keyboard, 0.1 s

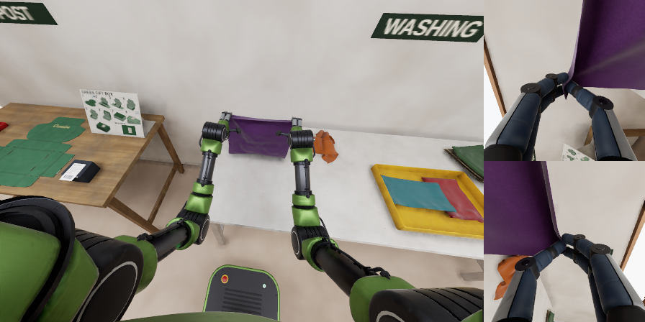R 256 518 641, 20 8 98, 2 -100 8, 0, tips 0 -6 146, 12 4 147, -12 3 147. L -67 517 684, 17 8 98, -1 100 -8, 0, tips 0 7 146, 12 -2 148, -12 -4 148. Base. Head 8 52. Camera 861, 0 79 61, 100 0 0

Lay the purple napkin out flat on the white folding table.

R> a1 f2 s4 L> a1 f1 s5 k1
